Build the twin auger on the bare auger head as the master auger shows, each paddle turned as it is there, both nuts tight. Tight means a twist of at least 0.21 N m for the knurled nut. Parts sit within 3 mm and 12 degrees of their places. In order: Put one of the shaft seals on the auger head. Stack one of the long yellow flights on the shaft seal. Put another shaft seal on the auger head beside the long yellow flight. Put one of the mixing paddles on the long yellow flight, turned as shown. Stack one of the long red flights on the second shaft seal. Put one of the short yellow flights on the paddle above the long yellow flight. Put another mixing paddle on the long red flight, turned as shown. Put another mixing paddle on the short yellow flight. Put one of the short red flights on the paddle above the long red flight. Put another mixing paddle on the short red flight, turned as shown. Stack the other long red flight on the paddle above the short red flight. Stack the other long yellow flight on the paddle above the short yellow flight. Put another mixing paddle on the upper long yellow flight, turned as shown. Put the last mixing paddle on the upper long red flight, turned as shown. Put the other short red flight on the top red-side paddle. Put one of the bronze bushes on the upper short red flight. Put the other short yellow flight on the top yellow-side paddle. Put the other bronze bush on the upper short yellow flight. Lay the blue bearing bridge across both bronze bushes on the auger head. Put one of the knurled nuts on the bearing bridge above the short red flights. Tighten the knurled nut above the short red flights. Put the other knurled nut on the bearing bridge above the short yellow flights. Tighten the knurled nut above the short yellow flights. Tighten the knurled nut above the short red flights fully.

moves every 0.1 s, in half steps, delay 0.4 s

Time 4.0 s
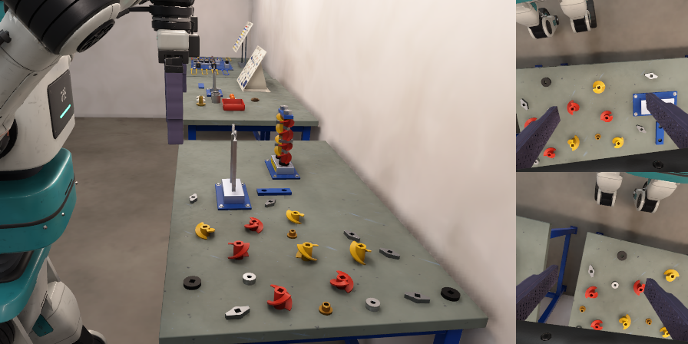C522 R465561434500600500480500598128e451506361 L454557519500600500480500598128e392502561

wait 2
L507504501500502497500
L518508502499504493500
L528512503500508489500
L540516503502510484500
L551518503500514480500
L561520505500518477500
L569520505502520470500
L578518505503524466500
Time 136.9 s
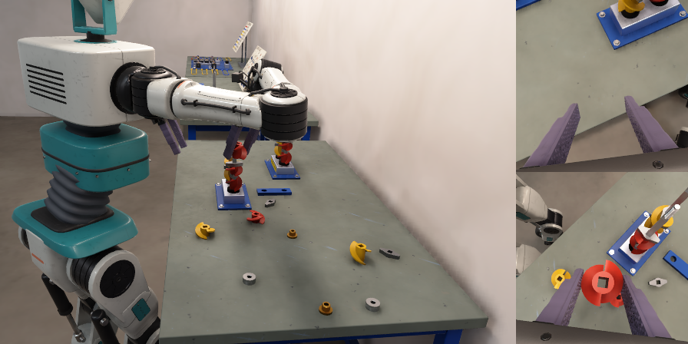C522 R490606536472591531575500566055e515552442 L437634621542591493484500401067e336555631

R497482582501534501500
R497490579503534500500
R495500564501528499500
R497506545501520499500
R500506523
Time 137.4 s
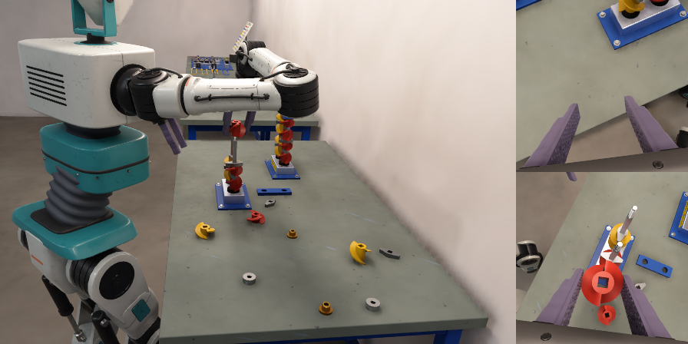C522 R488596560485591539594500535055e522545463 L437634621542591493484500401067e336556631

R500502506501504501500
hold
R501500499500500500500
hold
R500504500
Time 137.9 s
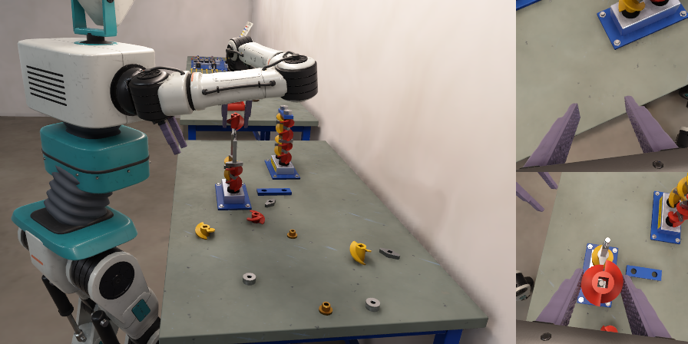C522 R488596575495591542599500514055e523542479 L437634621542591493484500401067e336556631

R500510500
R500514500
R500518500
R500528500
R500536500
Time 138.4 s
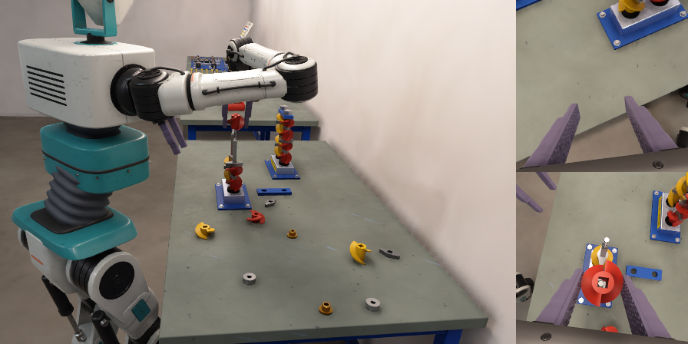C522 R488596575495591542599500513055e523542479 L437634621542591493484500401067e336556631

R501538499e500508500
R500538500
R500548500
R500562500
R500568500
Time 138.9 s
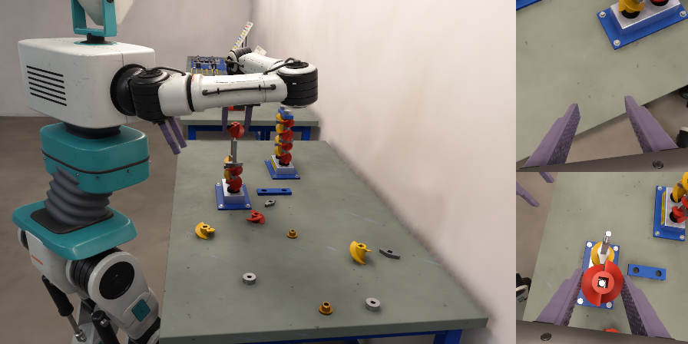C522 R488604575494591542599500513055e524545479 L437634621542591493484500401067e336556631

R500564500
R500544500
R500524500500500500512
hold
R500504500
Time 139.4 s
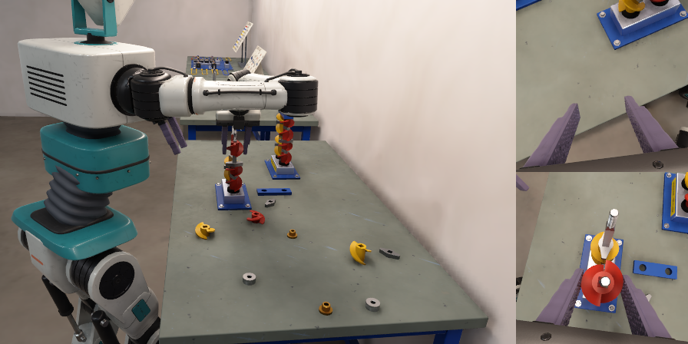C522 R488620575494591542599500513055e524550479 L437634621542591493484500401067e336556631

hold
hold
hold
R504494473
R512490446500500500505
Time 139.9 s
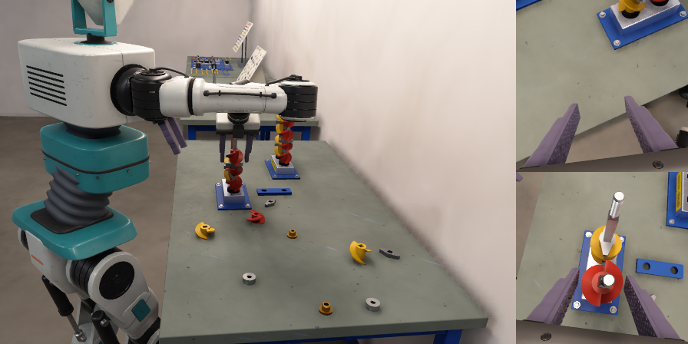C522 R488625575494591542599500513067e524553480 L437634621542591493484500401067e336556631

R529492427e491494411
R546498418500502500500e482494397
R560504421
R567508426
R571510430
R574512433499502499500
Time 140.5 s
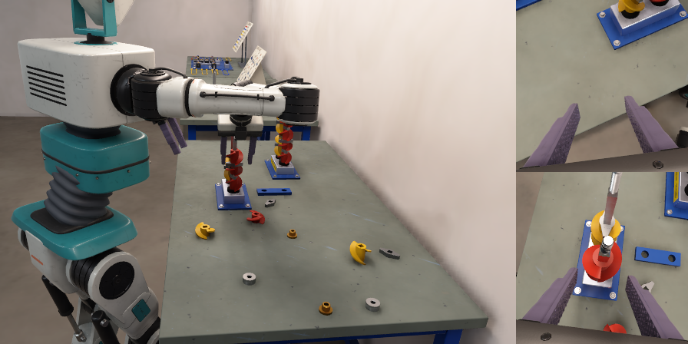C522 R490623567495591542599500513072e523553467 L437634621542591493484500401067e336556631

R578512434
R578512434
R578514437499502501500
R580514438
R580514438499502499500
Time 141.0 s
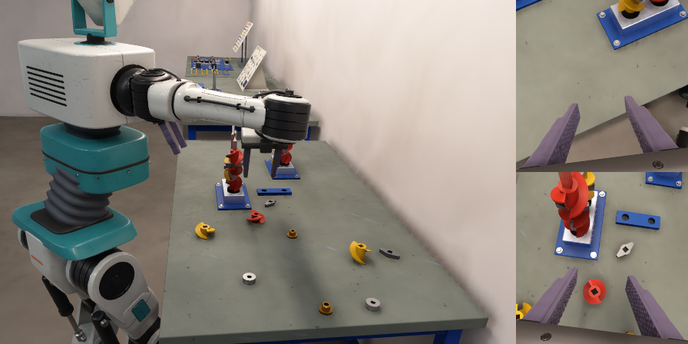C522 R510625544495590542599500511072e514555441 L437634621542591493484500401067e336556631

R580516438
R581516440
R581516440500502500500
R580516438
R578518440499502499500
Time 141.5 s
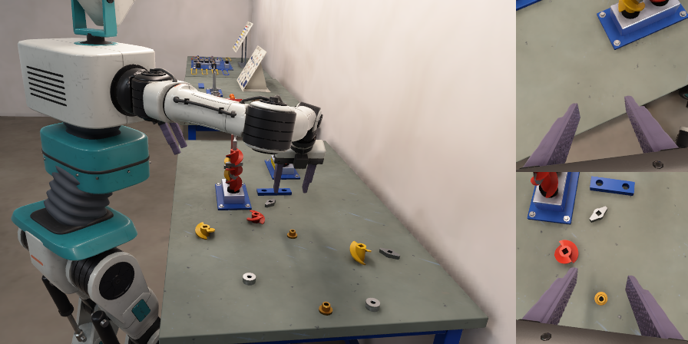C522 R530628528495591542599501510072e507555429 L437634621542591493484500401067e336556631

R580520441
R580524441499502499500
R578528443
R574532444500502497500
R554534458
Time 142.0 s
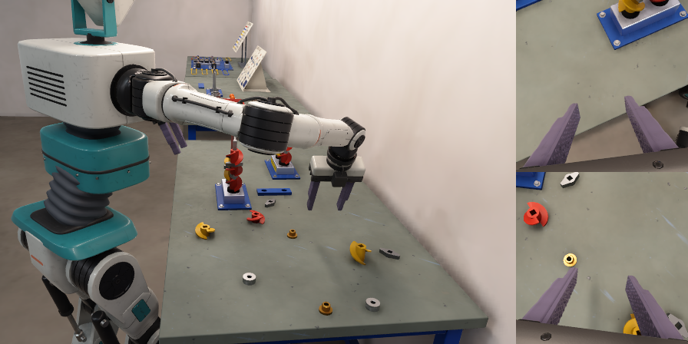C522 R554633509496591542600501509072e506555429 L437634621542591493484500401067e336556631

R531534475499502499500
R513522490
R504508499
hold
hold
